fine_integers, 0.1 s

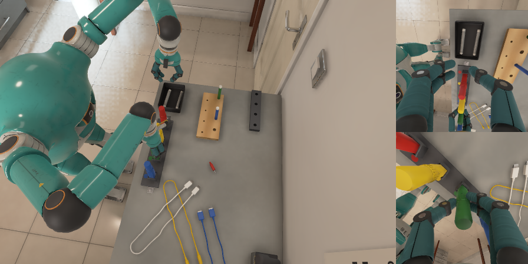R 437 -89 114, 0 0 -100, 72 -69 0, 17, tips 0 -17 145, 12 15 146, -12 17 146. L 435 174 195, -13 0 -99, 99 0 -13, 25, tips 0 22 145, 12 -20 146, -12 -21 146. Base. Camera 639 -433 948, -6 46 -89, 99 15 2
43683,-8924,11352,-28860,-12385,34,1660,0,-1741,14467,1152,1531,14613,-1152,1726,14611,43534,17428,19480,-21516,-21587,1380,2482,0,2157,14542,1151,-2010,14643,-1152,-2059,14645,0,0,0

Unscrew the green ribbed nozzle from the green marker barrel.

43615,-8999,11452,-25093,-18893,37,55,0,159,13567,1152,31,14013,-1151,126,14011,43524,17440,19515,-21512,-21590,1408,2438,0,2085,14525,1152,-1961,14648,-1152,-2064,14650,0,10,0
